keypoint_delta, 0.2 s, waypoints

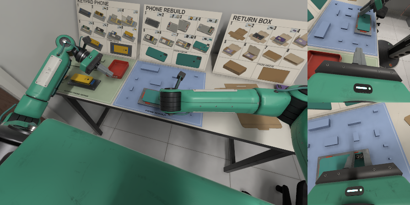R 98 493 399, 20 69 69, 96 0 -28, 27. L -214 436 482, 79 57 -22, -27 0 -96, 0. Base. Camera 534, 0 81 58, 100 0 0

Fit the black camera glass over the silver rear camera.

R500500500485500505513500496 L500500500498500495501500504 B500500500
